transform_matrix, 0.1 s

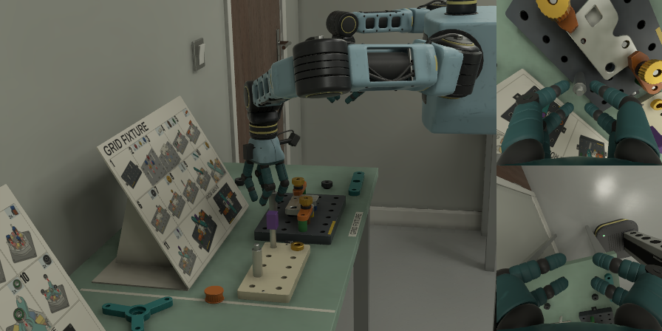R 349 -347 150, 0 0 -100, -97 25 0, 30, tips 19 -23 109, 19 23 109, -19 23 109, -19 -22 109. L 446 176 67, 1 1 -100, -74 67 0, 27, tips 19 22 131, 19 -21 131, -19 -16 129, -19 16 129. Base. Camera 89 1582 596, 26 -92 -30, -97 -25 -5
right matrix: -0.253 -0.967 0.001 0.349 -0.967 0.253 0.004 -0.347 -0.005 0.000 -1.000 0.150; gripper: 0.030; thumb: 0.019 -0.023 0.109; index: 0.019 0.023 0.109; middle: -0.019 0.023 0.109; ring: -0.019 -0.022 0.109
left matrix: -0.668 -0.744 0.008 0.446 -0.744 0.668 0.006 0.176 -0.010 -0.002 -1.000 0.067; gripper: 0.027; thumb: 0.019 0.022 0.131; index: 0.019 -0.021 0.131; middle: -0.019 -0.016 0.129; ring: -0.019 0.016 0.129
base: 0.000 0.000 0.000

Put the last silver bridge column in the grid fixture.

right matrix: -0.253 -0.967 0.001 0.349 -0.967 0.253 0.004 -0.347 -0.004 0.000 -1.000 0.150; index: 0.019 0.024 0.109; middle: -0.019 0.023 0.108
left matrix: -0.655 -0.756 0.007 0.445 -0.756 0.655 0.006 0.180 -0.010 -0.001 -1.000 0.115; gripper: 0.028; thumb: 0.019 0.023 0.131; index: 0.019 -0.022 0.131; middle: -0.019 -0.021 0.131; ring: -0.019 0.021 0.130
